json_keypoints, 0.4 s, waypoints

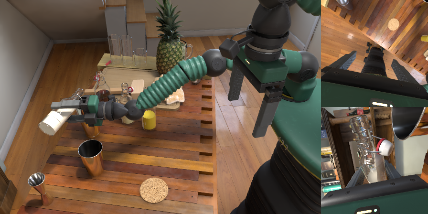R 908 -278 1220, 97 -23 -4, -6 -9 -99, 56. L 443 88 1443, 0 0 -100, 0 -100 0, 110. Base. Camera 722 471 1830, -17 -74 -65, -97 23 0
{"right": {"points": [791.7, -250.2, 1224.5, 910.7, -274.4, 1257.3, 906.0, -281.4, 1181.9]}, "left": {"points": [443.2, 87.8, 1562.5, 442.8, 22.9, 1442.4, 442.8, 152.9, 1442.6]}, "base": [0.0, 0.0, 0.000]}

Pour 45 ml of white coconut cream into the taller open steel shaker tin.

{"right": {"points": [790.1, -248.5, 1227.8, 908.8, -273.5, 1255.5, 904.7, -278.9, 1190.0]}, "left": {"points": [442.5, 88.1, 1562.7, 442.2, 23.1, 1442.7, 442.2, 153.1, 1442.7]}, "base": [0.0, 0.1, 0.000]}
